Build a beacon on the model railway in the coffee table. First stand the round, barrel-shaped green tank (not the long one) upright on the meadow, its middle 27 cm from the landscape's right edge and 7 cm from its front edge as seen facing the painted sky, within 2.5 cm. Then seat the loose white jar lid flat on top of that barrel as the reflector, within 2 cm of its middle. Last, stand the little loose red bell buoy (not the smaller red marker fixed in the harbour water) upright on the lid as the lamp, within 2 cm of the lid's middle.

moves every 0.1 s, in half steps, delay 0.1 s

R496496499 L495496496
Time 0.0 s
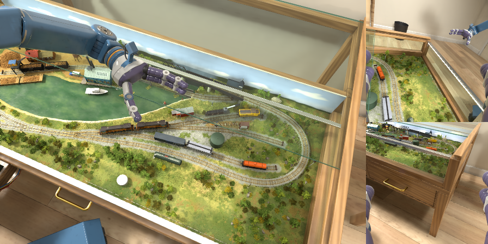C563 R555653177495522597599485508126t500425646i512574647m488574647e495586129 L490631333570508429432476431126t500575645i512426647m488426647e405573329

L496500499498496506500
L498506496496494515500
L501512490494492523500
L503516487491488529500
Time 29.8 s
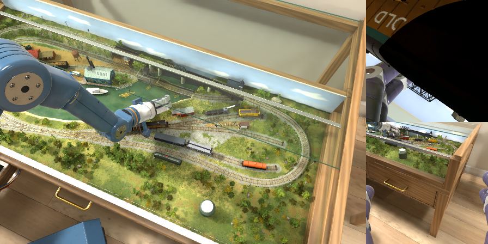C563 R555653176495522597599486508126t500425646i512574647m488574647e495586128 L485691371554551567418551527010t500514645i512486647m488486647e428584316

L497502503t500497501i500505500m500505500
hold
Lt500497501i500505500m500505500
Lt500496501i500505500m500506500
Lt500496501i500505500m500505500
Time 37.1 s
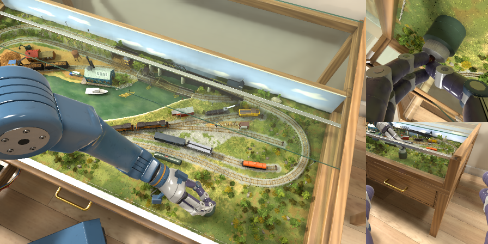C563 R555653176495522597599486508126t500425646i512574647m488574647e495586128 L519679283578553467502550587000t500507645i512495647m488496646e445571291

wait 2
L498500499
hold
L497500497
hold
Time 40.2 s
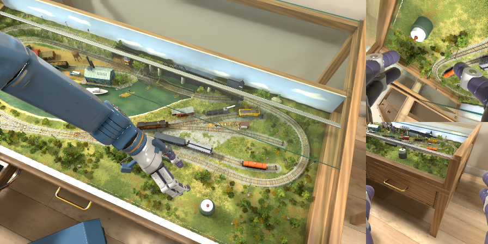C563 R555653176495522597599486508126t500425646i512574647m488574647e495586128 L501662297562574474491540591065t500541646i512459647m488459647e424546302

hold
Lt500501500
hold
hold
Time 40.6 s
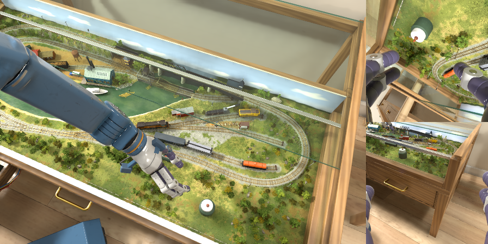C563 R555653176495522597599486508126t500425646i512574647m488574647e495586128 L501662297562574474491540591066t500542646i512459647m488459647e424546302

hold
hold
hold
hold
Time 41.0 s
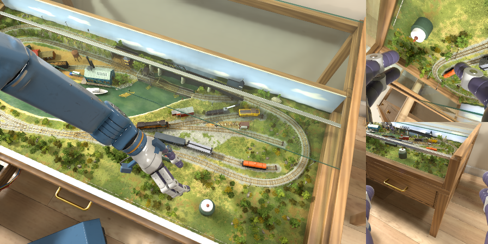C563 R555653176495522597599486508126t500425646i512574647m488574647e495586128 L501662297562574474491540591066t500542646i512459647m488459647e424546302

done
